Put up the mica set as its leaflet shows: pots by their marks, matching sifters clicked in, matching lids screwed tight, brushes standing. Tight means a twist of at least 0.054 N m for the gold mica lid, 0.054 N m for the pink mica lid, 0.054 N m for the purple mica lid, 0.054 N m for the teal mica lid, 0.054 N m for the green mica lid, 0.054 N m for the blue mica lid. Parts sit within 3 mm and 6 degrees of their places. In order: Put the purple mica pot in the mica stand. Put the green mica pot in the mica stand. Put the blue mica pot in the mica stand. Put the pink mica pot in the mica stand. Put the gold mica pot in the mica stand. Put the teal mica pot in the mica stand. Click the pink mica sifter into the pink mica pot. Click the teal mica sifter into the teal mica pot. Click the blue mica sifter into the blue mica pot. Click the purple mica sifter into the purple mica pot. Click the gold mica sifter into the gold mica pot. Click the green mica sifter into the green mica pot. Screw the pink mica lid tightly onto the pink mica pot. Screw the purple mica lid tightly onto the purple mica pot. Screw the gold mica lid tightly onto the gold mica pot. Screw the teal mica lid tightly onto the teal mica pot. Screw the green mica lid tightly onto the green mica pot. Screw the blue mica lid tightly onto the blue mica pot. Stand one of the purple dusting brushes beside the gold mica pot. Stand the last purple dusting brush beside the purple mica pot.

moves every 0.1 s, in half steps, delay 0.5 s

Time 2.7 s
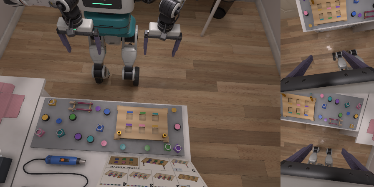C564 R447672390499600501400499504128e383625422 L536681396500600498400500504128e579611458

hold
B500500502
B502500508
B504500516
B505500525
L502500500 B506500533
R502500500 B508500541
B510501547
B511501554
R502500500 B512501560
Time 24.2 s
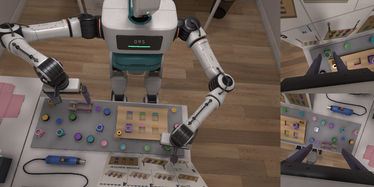C564 R437695335499600501400499498128e382644383 L551735291500600499401500515049e601671348

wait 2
L500504502
L499512504500502500500
L501522504
L501528502
L500524500
L500514500500500500475
L500506500
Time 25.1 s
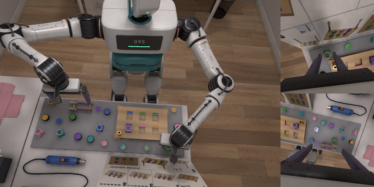C564 R437695335499600501400499498128e382644383 L551736292500600498401500515049e601672348

L500504502
hold
hold
hold
hold
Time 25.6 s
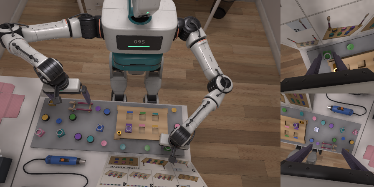C564 R437695335499600501400499498128e382644383 L551742292500600499401500516049e601674348

hold
L500492500
L500476500
L495446503
L487424511e501462494
L468432538502498500500e503466497
L449454566503494503500
L435474585505492503500
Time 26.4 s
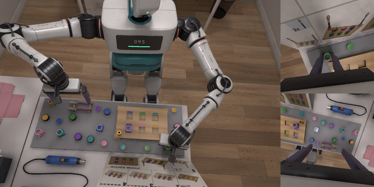C564 R437695335499600501400499498128e382644383 L551741292500600499401500516033e601674348

L426488596507492504500
L418498602507492506500
L416504601507492506500
L425514591507492504500e470512489
L437526575505494503500
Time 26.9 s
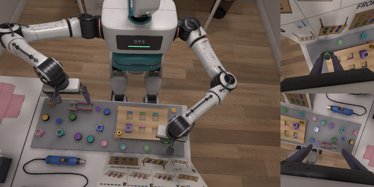C564 R437695335499600501400499498128e382644383 L543725303499600499401499513033e603668348

L460542548503496503500
L480550522
L494540509
L498520501
hold
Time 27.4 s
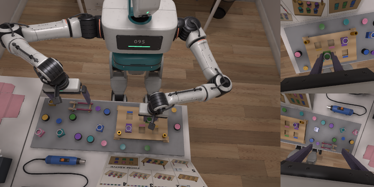C564 R437695335499600501400499498128e382644383 L524726326496600503400496506033e598671346

L500502500
hold
hold
hold
L499502498
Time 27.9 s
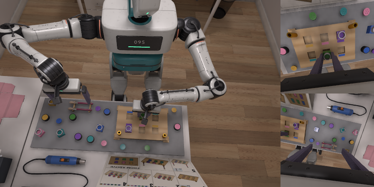C564 R437695335499600501400499498128e382644383 L518736333495600505400494504033e595676346

L497504495
L499506496502498500500
L500506498
L500506500500500500500
L500506500
L503504497
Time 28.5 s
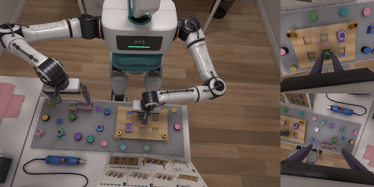C564 R437695335499600501400499498128e382644383 L518736333495600505400494504033e595677346

L505504495
L505506497497500497500
L500504500493500494500
L500504502493500494500
L498506501493500494500
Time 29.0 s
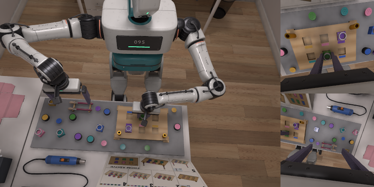C564 R437695335499600501400499498128e382644383 L518738332494600505400494504033e595677346

L498508501495500495500
L498508501497500497500
L498506500
L500506500500500500500
hold
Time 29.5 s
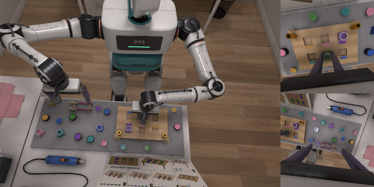C564 R437695335499600501400499498128e382644383 L519739332498600501400498504033e594677346

hold
L500500500
hold
hold
hold
L500500500500500500514
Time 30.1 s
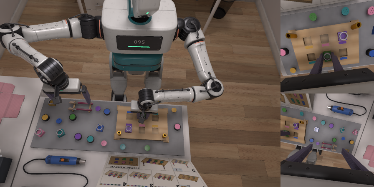C564 R437695335499600501400499498128e382644383 L518740332500600499400500504033e592677345

L500500500500500500512
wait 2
R500504498500500500460 L500498500
R506510493500504500460 L500490500
R521524482500510500460 L500470500
R549548466500518500460 L504438499
R573566452500526500460 L515416497
R589572435500532500467 L540414495e532446503
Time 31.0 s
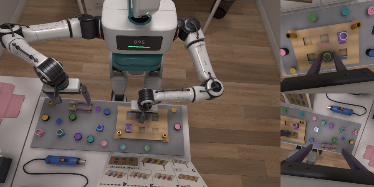C564 R437695335499600501400499498128e382644383 L518740332500600499400500504045e592677345

R586574432498532500500 L569430496e562438517
R566578448498524500500 L600458493e586458535
R540580470499516498500 L619482491e603486553
R519578488 L627494491
R505572497 L629500492
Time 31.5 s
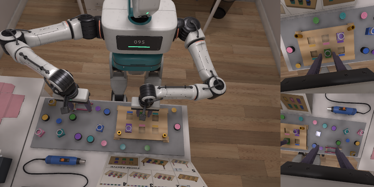C564 R446705328499600502401499511061e387644373 L520728332500600498400500504045e593672345

R500560500498500500500 L631502492
R500542502 L633500493
R500524502 L633498494
R500508500 L628498495
L618502495
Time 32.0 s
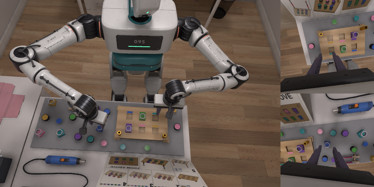C564 R461728317500600502405499530049e400650358 L550717330499600498400500504045e622663360

L600504495
R500500500 L569502496
L538500497
L515500499
hold
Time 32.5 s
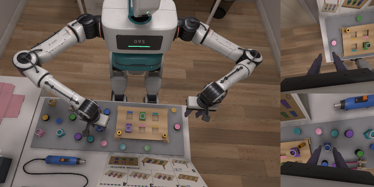C564 R461736317500600502405499530049e400653357 L586717328499600499400499504045e639663382

hold
hold
hold
R500504500500492500500
R498510501500486500500
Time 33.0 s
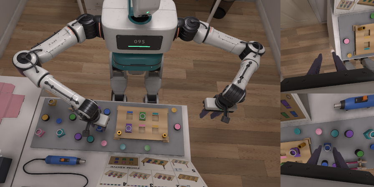C564 R461736317500600501405499530049e400653357 L599717327500600499400500504045e642663387

R498520500500488500500
R496528499500494500500
R499526498e500504500
R500516500 Le502494500
R502506500 L502500500
R500502500500500500475
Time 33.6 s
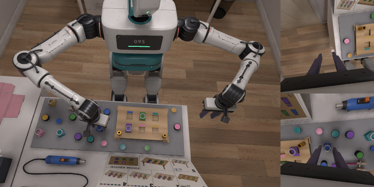C564 R461737317500600501403499525049e400654357 L599717327500600499400500504045e642663387

hold
R500500500
hold
hold
hold
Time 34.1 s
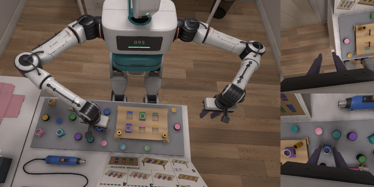C564 R461742317499600501403499522049e400655357 L599717327500600499400500504045e642662388

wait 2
R500486500
R504472501
R519462507500498498500
R539462516502494499500
R572474527503490497500
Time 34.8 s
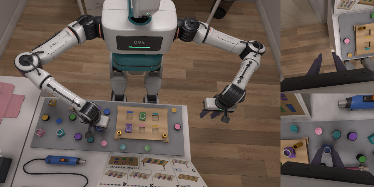C564 R461742317499600501403499522033e400655357 L599717327500600499400500504045e642662388

R599492540505486495500e552492463
R616500550505484495500e568494456
R618502550503486495500e574500458
R602502545504488493500e563506468
R580502535504490493500
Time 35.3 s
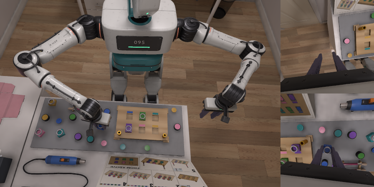C564 R467734319501600502402500520033e404652354 L599717327500600499400500504045e642662388

R549502520503492495500
R523504507
R506508501
R500512500
hold
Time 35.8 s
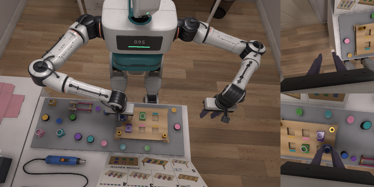C564 R496734331504600506400504507033e422652344 L599718327500600499400500504045e642662388

hold
hold
hold
hold
R502504500
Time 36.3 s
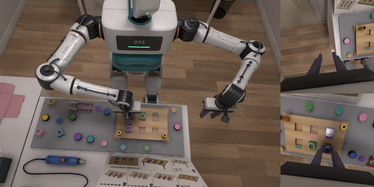C564 R500736333506600508400506504033e424654343 L599717327500600499400500504045e642662388

R504510501
R502510500
R500506500
R499504498
R495502495498500501500
R495502495497500503500
R499504498495500505500
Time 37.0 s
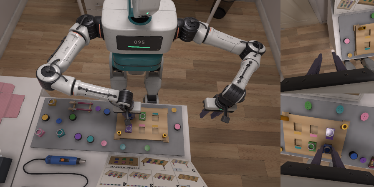C564 R501737333506600508400505504033e424654343 L599717327500600499400500504045e642662388

R500506498492500506500
R502508500492500508500
R504510501494500507500
R504510501
R502506500498500500500
